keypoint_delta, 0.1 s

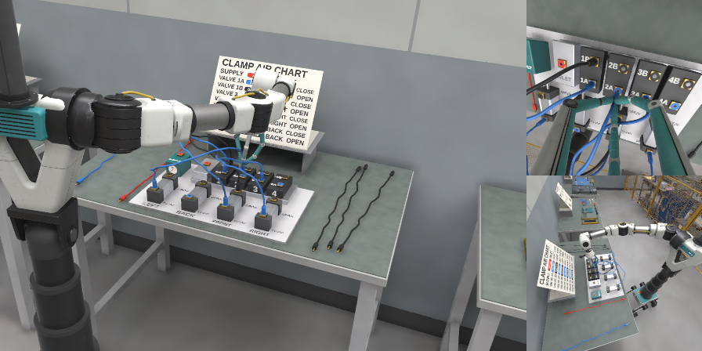R -28 837 1607, -20 97 -11, 78 9 -62, 3, tips 0 -9 200, 5 4 199, -7 5 200. Base. Camera 1803, 2 48 87, 100 -5 0

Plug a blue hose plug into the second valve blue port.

R500503499503500497496499503t500507497i493495497m510494496 B500500500
